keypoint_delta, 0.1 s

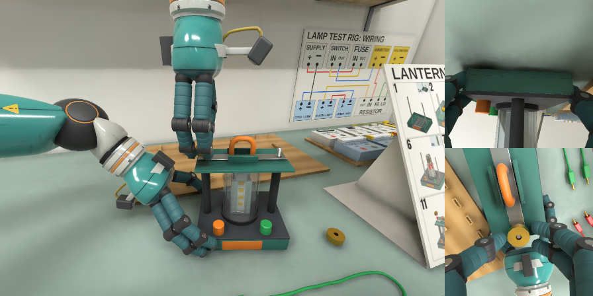R -27 97 239, 0 100 0, -15 0 -99, 28, tips 0 -23 145, 12 22 146, -12 22 146. L -30 234 240, 72 69 1, -1 0 100, 103, tips 0 60 146, 12 -60 147, -12 -60 147. Base. Head -16 24. Camera 1078, 0 41 91, 100 0 0

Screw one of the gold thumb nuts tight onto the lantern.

R499503501479501490523501509t500504500i500496500m500496500 L500500500500500486500501515t500463499i500532500m500532500 E500500
